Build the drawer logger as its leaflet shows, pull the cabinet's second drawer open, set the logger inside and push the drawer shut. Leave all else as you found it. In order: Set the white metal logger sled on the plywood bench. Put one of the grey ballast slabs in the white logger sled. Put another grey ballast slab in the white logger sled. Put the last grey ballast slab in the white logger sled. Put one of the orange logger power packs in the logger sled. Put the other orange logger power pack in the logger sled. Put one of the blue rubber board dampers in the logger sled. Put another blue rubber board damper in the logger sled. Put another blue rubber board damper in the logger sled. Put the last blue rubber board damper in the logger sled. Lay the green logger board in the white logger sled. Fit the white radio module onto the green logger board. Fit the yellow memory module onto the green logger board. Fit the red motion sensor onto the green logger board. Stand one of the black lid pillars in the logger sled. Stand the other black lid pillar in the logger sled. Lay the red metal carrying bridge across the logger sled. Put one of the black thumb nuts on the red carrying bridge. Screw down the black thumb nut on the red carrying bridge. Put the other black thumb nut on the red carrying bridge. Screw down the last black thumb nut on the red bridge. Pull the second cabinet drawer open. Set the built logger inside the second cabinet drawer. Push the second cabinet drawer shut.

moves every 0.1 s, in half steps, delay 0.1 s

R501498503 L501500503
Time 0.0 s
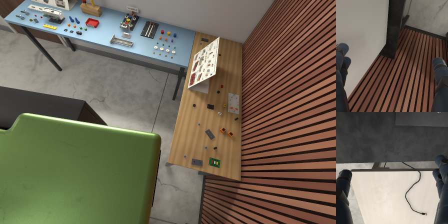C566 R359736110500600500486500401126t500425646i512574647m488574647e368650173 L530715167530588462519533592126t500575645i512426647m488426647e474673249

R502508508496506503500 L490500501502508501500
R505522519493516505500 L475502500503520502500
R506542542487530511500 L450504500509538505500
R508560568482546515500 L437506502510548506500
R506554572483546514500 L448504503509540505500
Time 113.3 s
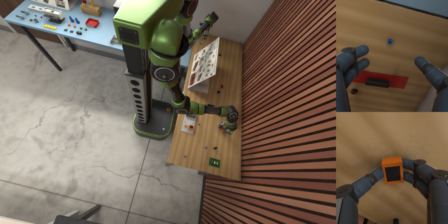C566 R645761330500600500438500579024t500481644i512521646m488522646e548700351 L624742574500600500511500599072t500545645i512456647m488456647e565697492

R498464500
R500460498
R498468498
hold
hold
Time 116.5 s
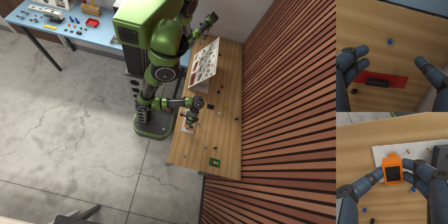C566 R568748336500600500527500596024t500481644i512521646m488521646e486703354 L624742574500600500511500599072t500545645i512456647m488456647e565697492

R494540499
R496542499
R498538498
R498536498
R498528500
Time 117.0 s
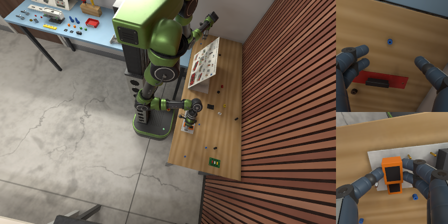C566 R567756336501600504528496596024t500480644i512521646m488521646e485702355 L624742574500600500511500599072t500545645i512456647m488456647e565697492

R498522500
R498518500
R498516498
R498518500
R498520500
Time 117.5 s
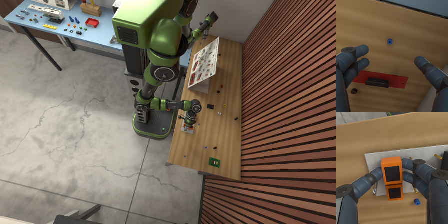C566 R567759336501600504528496596024t500480644i512521646m488521646e485702355 L624742574500600500511500599072t500545645i512456647m488456647e565697492

R498522500
R498522500
hold
Rt500524490i500481493m500483494
hold
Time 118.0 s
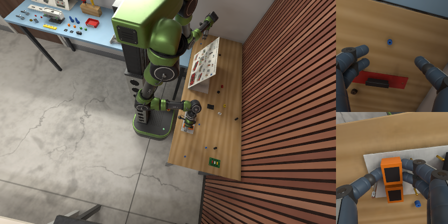C566 R567760336502600503528496596024t500480644i512520646m488520645e485702355 L623742574500600500511500599072t500545645i512456647m488456647e565697492

hold
R496522499
R496526501
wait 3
R498520500
R498516500
R498512500
R496508501t500518494i500486496m500487496
Rt500506498i500495499m500495499
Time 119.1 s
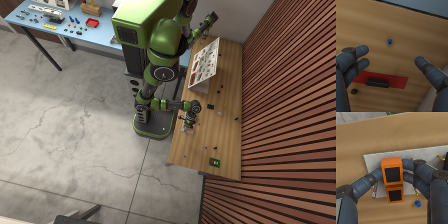C566 R567761336502600503528496596024t500480644i512521645m488521645e485703355 L624742574500600500511500599072t500545645i512456647m488456647e565697492

Rt500499500i500501500m500501500
Rt500498500i500502500m500502500
Rm500502500
hold
R496504499i500503501
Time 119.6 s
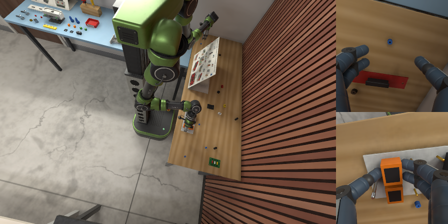C566 R567761336501600504528496596028t500477644i512521644m488524645e485703355 L624742574500600500511500599072t500545645i512456647m488456647e565697492

R496496499
R496484499i500504502
R496462499i500504502
R498444498
R498438498i500500499
R498446498t500498500i500500499
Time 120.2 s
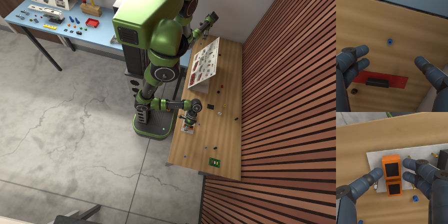C566 R567754336501600504528496596030t500477644i512525646m488524646e485702355 L624742574500600500511500599072t500545645i512456647m488456647e565697492

R498464498t500497501i500501500m500501501
Rt500496501m500502501
Rt500497501
hold
Rm500501500
hold
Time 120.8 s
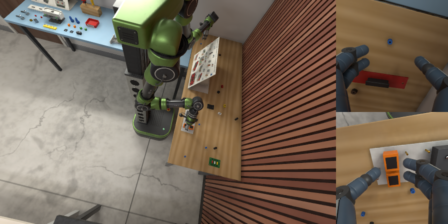C566 R567749336501600504528496596035t500473645i512525646m488526646e486703355 L624742574500600500511500599072t500545645i512456647m488456647e565697492

Lt500501501i500499501m500499501
Lt500509502i500491502m500491502
Lt500519502i500481502m500481502
Lt500525500i500479500m500479500
Li500479498m500479498
Lt500512498
hold
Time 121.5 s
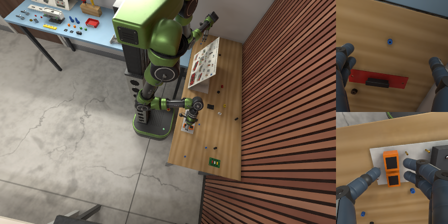C566 R567749336501600504528496596035t500473645i512525646m488526646e486703355 L624742574500600500511500599126t500572646i512429647m488429647e565697492

hold
hold
R511496487500492500500 L498514498t500492500i500508500m500508500
R530490477498480500500 L500534498t500488500i500512500m500511500
R555484461496464501500 L500558498t500489500i500511500m500511500
R575478450496452501500 L502572498t500489499i500510499m500510499
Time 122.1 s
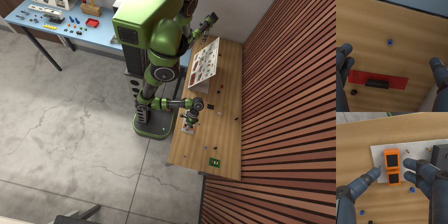C566 R569749335501600504524496597035t500473645i512525646m488526646e487703355 L624744574500600500511500599117t500568646i512434647m488434647e565697492

R586474444496446501500 L502570498t500489499i500510499m500510499
R588472445496444499500 L502556498t500489500i500511500m500511500
R572476453494452499500 L500534498t500488500i500512500m500512500
R553480463495464497500 L498516498t500487495i500512496m500512496
R530488477498478498500 Lt500488492i500512492m500512492
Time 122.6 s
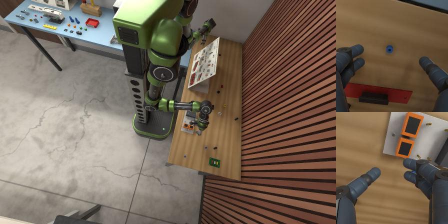C566 R586744324499600501487499599035t500473645i512525646m488526646e502706356 L625757574500600500511500599079t500549645i512453647m488452647e565697492

Lt500486485i500513485m500513485
Lt500488488i500511488m500512488
Lt500489492i500510492m500510492
R500498498500500498500 Lt500490497i500510497m500510497
Lt500494499i500511499m500507499
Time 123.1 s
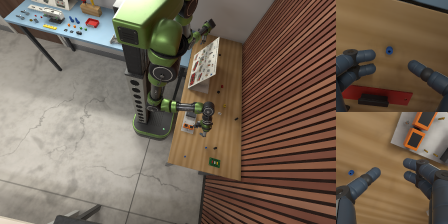C566 R589742322499600500480500598035t500473645i512525646m488526646e503706355 L624757574500600500511500599040t500529630i512471631m488472631e565697492

R498500498 Lt500495500i500505500m500505500
Lt500495500i500505500m500505500
Lt500499500i500501500m500501500
L498506498t500497499i500503499m500503499
L497524497t500498500i500502500m500502500
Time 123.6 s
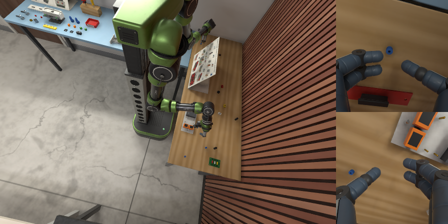C566 R589742322500600500480500598035t500473645i512525646m488526646e503706356 L624757574500600500511500599026t500522629i512480631m488479631e565697492

L495536497t500498499m500502499
L495540497500498498500t500497498i500502499m500502499
L495538497t500500501i500500501m500501500
L497534497t500500501i500499500
L497526497500500500500m500500501
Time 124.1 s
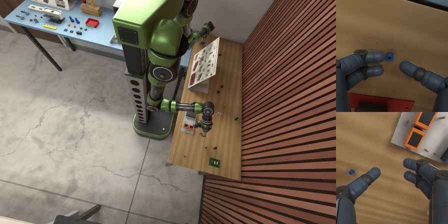C566 R589743322500600500480500598035t500473645i512525646m488526646e503706356 L624765574500600500510500600021t500519629i512482630m488481630e565697492

L499516496
hold
hold
Lt500495500i500505500m500505500
hold
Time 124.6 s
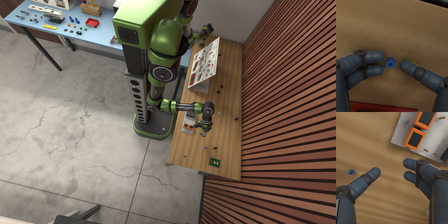C566 R589743322500600500480500598035t500473645i512525646m488526646e503706356 L624767573500600500510500600022t500519629i512481630m488481631e565697493

Lt500495500i500505500m500505500
Lt500495500i500505500m500505500
Lt500495500i500505500m500505500
Lt500495500i500505500m500505500
Lt500495500i500505500m500505500
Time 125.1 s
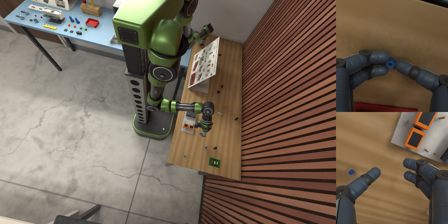C566 R589743322500600500480500598035t500473645i512525646m488526646e503706356 L624768573500600500510500599005t500511629i512489631m488489631e565697493

Lt500501500i500501500m500502500
Lt500499499i500501499m500501499
Lt500497497i500502498m500502498
hold
Lt500496498i500503499
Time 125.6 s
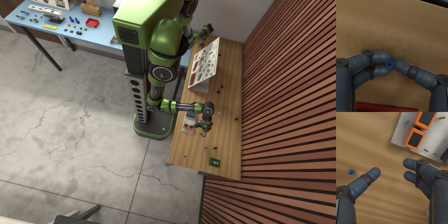C566 R589743322500600500480500598035t500473645i512525646m488526646e503706356 L624768573500600500510500599002t500510629i512490630m488491630e565697493

hold
hold
L498488498
L498478498
L498464500
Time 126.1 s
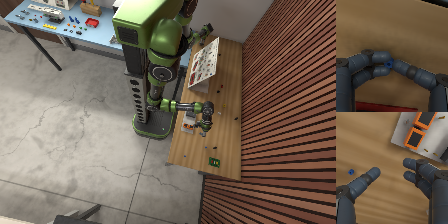C566 R589743322500600500480500598035t500473645i512525646m488526646e503706356 L624767573500600500510500599001t500509628i512490631m488491630e565697492

L498460498
L498466498
hold
hold
hold
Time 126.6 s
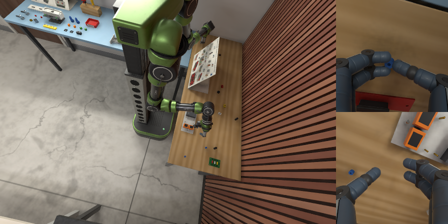C566 R589743322500600500480500598035t500473645i512525646m488526646e503706356 L624761573500600500510500599001t500509628i512490631m488491630e564697492

hold
R498494500 L498492500
R498482498e502482500 L498480498t500498499i500503497e500482502
R498464498e502464500 L498462498e500464502
R498446498e502450500 L498444498e500448500
R498434498e504444499 L498432498e500444500
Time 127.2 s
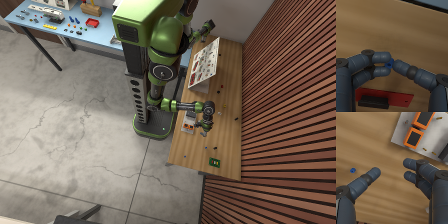C566 R589739322500600500480500598035t500473645i512525646m488526646e503704355 L624757573500600500510500599001t500509629i512490630m488491630e564695492

R498434498e504444499 L498432498e500444500
R498438498e502444500 L498438498e500444500
R498448498e500444500 L498448498e500444502
R498462498e498450500 L498462498e500450502
hold
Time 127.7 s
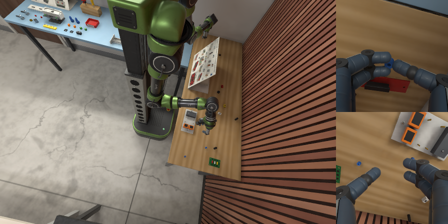C566 R589726322500600500480500598035t500473645i512525646m488526646e503691355 L624745573500600500510500599001t500509629i512490630m488491630e564682492

hold
hold
hold
L515484495502502498500
L534468486505504495500
R498500498 L562446476508506490500
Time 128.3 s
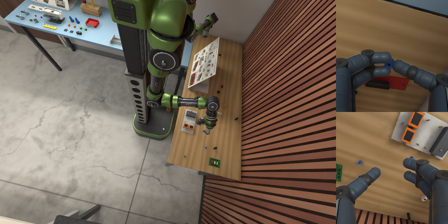C566 R589725322500600500480500598035t500473645i512525646m488526646e503689356 L625743573501600500510500599001t500509629i512490630m488491630e565680492

L582430465511510487500
L598418452513512485500
L607410437513512483500
L610410422510514481500
L607412410508514482500
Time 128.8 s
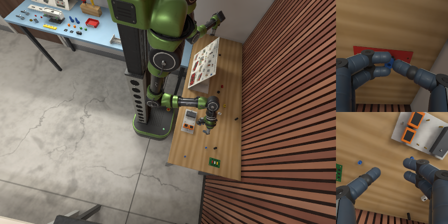C566 R589725322500600500480500598035t500473645i512525646m488526646e503689356 L641731566509599507516491598001t500509629i512490630m488491630e568680488

L603416401504516483500
L597422392502516483500
L588428380500518484500
L577434368499520486500
L567444358495520489500
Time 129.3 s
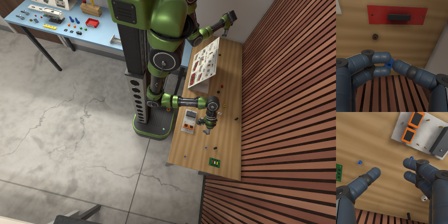C566 R589725322500600500480500598035t500473645i512525646m488526646e503689356 L664713544522597509526485595001t500509629i512490630m488491630e573680481

L555452352494522491500
L544462347490524494500
L534466341489524496500
L523472337487526499500
L512476335488528501500
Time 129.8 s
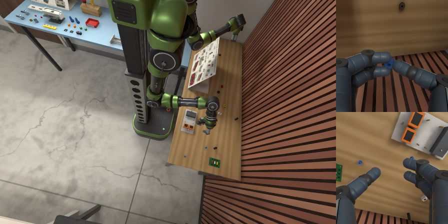C566 R589725322500600500480500598035t500473645i512525646m488526646e503689356 L674705517528596502538487591001t500509629i512490630m488491630e574681474

L496480337488530503500
L483484340487530505500
L469486345487532507500
L460488347486532509500
L448488352486534511500
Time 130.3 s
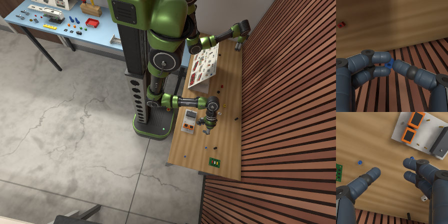C566 R589725322500600500480500598035t500473645i512525646m488526646e503689356 L674701481524596488558496581001t500509629i512490630m488491630e570683464

L439486354489536513500
L427484356490536512500
L417480357490538510500
L410476362492538508500
L405470368493538506500
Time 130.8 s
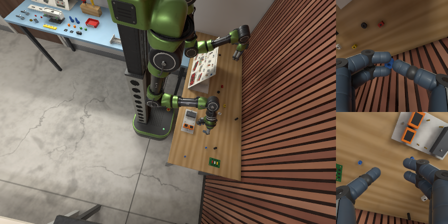C566 R589725322500600500480500598035t500473645i512525646m488526646e503689356 L660698451513596477576506565001t500509629i512490630m488491630e563686459

L400464373494536501500i500503500m500502499
L398460373495534497500
L394462376496530493500
L392468376498526490500
L395488378500522490500
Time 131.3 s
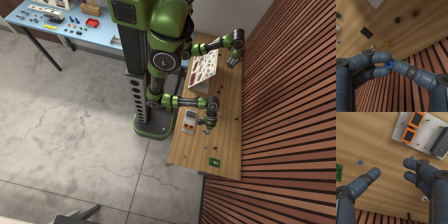C566 R589725322500600500480500598035t500473645i512525646m488526646e503689356 L641692425508596472589506545001t500509629i512491631m488492630e553688455

L399514379502518489500
L405548388505514493500
L410576399507514496500
L411600415511514502500
L413616431515514503500
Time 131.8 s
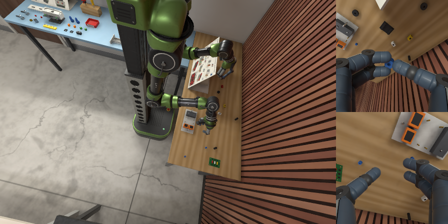C566 R589725322500600500480500598035t500473645i512525646m488526646e503689355 L621698402510596475594499535001t500509629i512491631m488492630e541689458

L411628452517516504500
L410634471520516506500
L407638488520518506500
L407638498522518505500
L410632510522516505500
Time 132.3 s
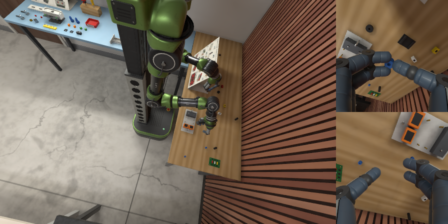C566 R589725322500600500480500598035t500473645i512525646m488526646e503689355 L605722394505599485597499525001t500509629i512491631m488492630e535689464

L420620518520516506500
L435596519515512505500t500498500i500503498
L453570517511510504500
L472542510507506503500
hold
